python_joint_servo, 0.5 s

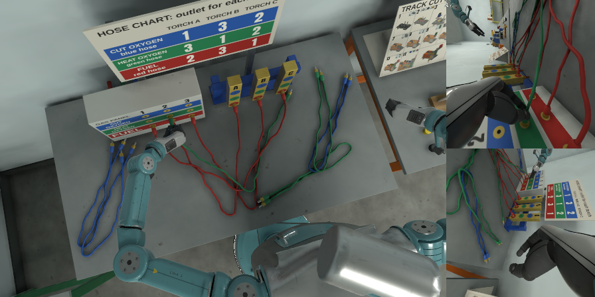R joints 37 105 -34 127 89 -29 -42, 446 -391 254, 57 -30 -76, 46 89 0, 10, tips 15 29 124, 15 65 125, 7 44 74. L joints 78 65 -85 84 128 -33 -116, 595 330 141, 73 -1 -68, 2 100 0, 0, tips 15 -38 125, 16 -55 127, 7 -45 62. Torso joints 349. Base. Camera 269 243 1274, 18 -5 -98, -27 -96 0
right.servo_j([0.641, 1.828, -0.600, 2.214, 1.549, -0.506, -0.732])
right.gripper.move(0.010)
right.move_thumb(0.015, 0.029, 0.124)
right.move_index(0.015, 0.065, 0.125)
right.move_middle(0.007, 0.044, 0.074)
left.servo_j([1.361, 1.133, -1.486, 1.472, 2.239, -0.576, -2.024])
left.gripper.move(0.000)
left.move_thumb(0.015, -0.038, 0.125)
left.move_index(0.016, -0.055, 0.127)
left.move_middle(0.007, -0.045, 0.062)
torso.move(0.349)
base.move(0.000, 0.000, 0.000)

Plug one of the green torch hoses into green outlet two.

right.servo_j([0.643, 1.833, -0.604, 2.216, 1.553, -0.501, -0.734])
right.move_middle(0.006, 0.043, 0.074)
left.servo_j([1.356, 1.169, -1.487, 1.538, 2.212, -0.545, -1.995])
left.move_thumb(0.020, -0.073, 0.108)
left.move_index(0.023, -0.019, 0.108)
left.move_middle(0.007, -0.044, 0.063)
